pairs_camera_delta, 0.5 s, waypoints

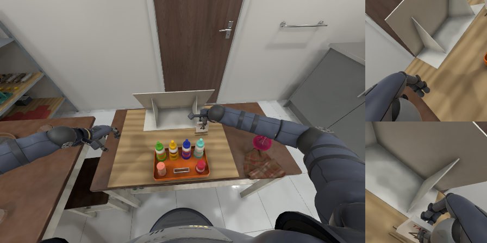R 116 13 753, 0 64 77, -8 -77 63, 7, tips 15 36 124, 25 57 126, 6 58 125, -9 40 59, -21 40 53. L -338 101 632, 0 64 77, -30 73 -61, 59, tips 15 -10 125, 24 -84 125, 7 -84 126, -10 -40 66, -22 -39 60. Base. Camera 703, 0 -64 -77

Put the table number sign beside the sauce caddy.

R: position x=+0 y=-70 z=-85 rotation rx=+0.2 ry=-0.1 rz=+0.3 grip=-7 thumb thumb_x=+2 thumb_y=+21 thumb_z=-8 index index_x=-3 index_y=-11 index_z=-4 middle middle_x=-1 middle_y=-10 middle_z=-5 ring ring_x=+0 ring_y=+0 ring_z=-1 little little_x=+0 little_y=+1 little_z=-1 | L: position x=+0 y=+0 z=+0 grip=-1 thumb thumb_x=+0 thumb_y=+0 thumb_z=+0 index index_x=+0 index_y=+0 index_z=+0 middle middle_x=+0 middle_y=+0 middle_z=+0 ring ring_x=+0 ring_y=+0 ring_z=+0 little little_x=+0 little_y=+0 little_z=+0 | base forward=-1 left=+0 turn_left=+0.0
